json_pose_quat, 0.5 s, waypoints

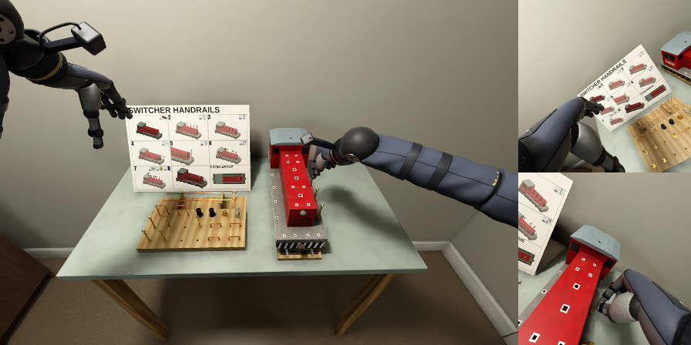R 629 -181 937, 7 17 -98, 99 -11 5, 0, tips 16 43 125, 16 55 125, 6 44 68, -10 41 61, -21 40 56. L 539 288 1153, 0 0 -100, -100 0 0, 96, tips 15 12 123, 21 -106 124, 4 -106 125, -13 -107 122, -28 -104 102. Base. Camera 135 -2 1373, 76 -2 -65, -2 -100 0
{"right": {"position": [0.629, -0.181, 0.937], "rotation": [0.039, -0.739, -0.667, -0.082], "gripper": 0.000, "thumb": [0.016, 0.043, 0.125], "index": [0.016, 0.055, 0.125], "middle": [0.006, 0.044, 0.068], "ring": [-0.010, 0.041, 0.061], "little": [-0.021, 0.040, 0.056]}, "left": {"position": [0.539, 0.288, 1.153], "rotation": [0.000, 0.707, -0.707, 0.000], "gripper": 0.096, "thumb": [0.015, 0.012, 0.123], "index": [0.021, -0.106, 0.124], "middle": [0.004, -0.106, 0.125], "ring": [-0.013, -0.107, 0.122], "little": [-0.028, -0.104, 0.102]}, "base": [0.000, 0.000, 0.000]}

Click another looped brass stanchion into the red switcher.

{"right": {"position": [0.630, -0.181, 0.934], "thumb": [0.016, 0.047, 0.123], "index": [0.016, 0.051, 0.124], "middle": [0.006, 0.044, 0.069]}}
